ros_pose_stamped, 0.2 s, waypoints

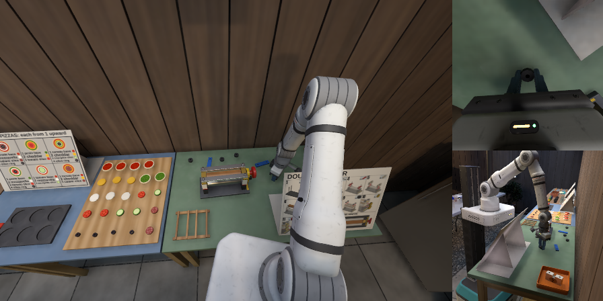R 534 6 13, 0 0 -100, -90 43 0, 26. Base. Camera 0 166 810, 64 13 -76, 20 -98 0
pose: {position: {x: 0.5345, y: 0.0061, z: 0.0131}, orientation: {x: -0.535, y: 0.845, z: -0.002, w: 0.000}}
gripper: {position: 0.0255}
base: {forward: 0.0000, left: 0.0000, turn_left: 0.000}

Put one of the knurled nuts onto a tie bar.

pose: {position: {x: 0.5346, y: 0.0061, z: 0.0169}, orientation: {x: -0.542, y: 0.840, z: -0.002, w: 0.000}}
gripper: {position: 0.0003}
base: {forward: 0.0002, left: 0.0000, turn_left: 0.000}
